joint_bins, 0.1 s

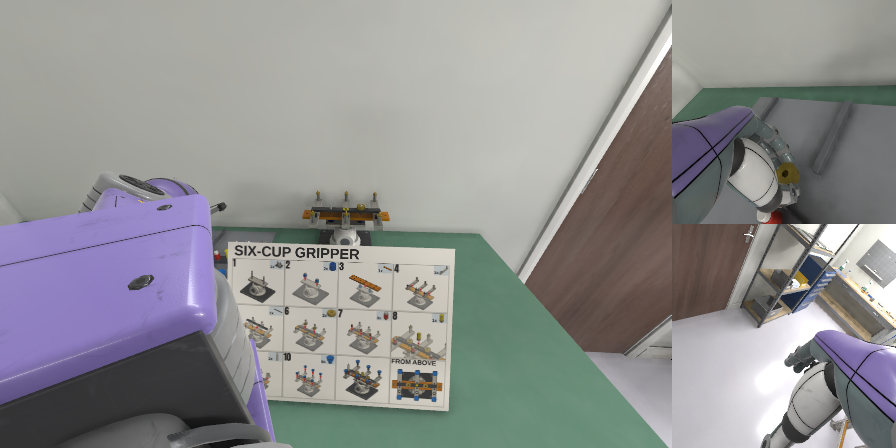R joints 45 110 21 98 103 -92 23, 380 -438 475, 0 0 -100, 98 -18 0, 96, tips 15 -12 123, 21 106 124, 4 106 125, -13 107 122. L joints 116 109 -134 42 85 -38 66, -12 861 43, -1 3 -100, 42 -91 -3, 21, tips 16 -30 124, 24 -65 125, 6 -65 125, -10 -40 63. Torso joints 430. Base. Head 63 32. Camera 127 80 515, 39 76 -52, 89 -45 0

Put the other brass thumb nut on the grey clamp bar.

128 128 128 128 128 128 128 255 128 128 128 128 128 128 128 128 128 128 128 128 123 130 136 131 126 126 128 15 128 128 128 127 129 128 128 129 127 128 128 127 128 128 128 128 128 128
